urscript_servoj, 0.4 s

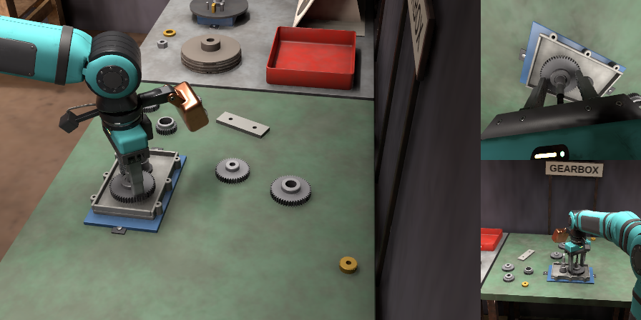R joints 19 -4 112 0 73 -19, 568 -175 891, 0 0 -100, 0 100 0, 54. Camera 379 -986 1563, 35 70 -62, 89 -46 -1
servoj([0.3319, -0.0785, 1.9514, -0.0003, 1.2706, -0.3314])
rq_move(129)

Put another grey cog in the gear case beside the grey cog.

servoj([0.3313, -0.0956, 1.8524, 0.0000, 1.3869, -0.3307])
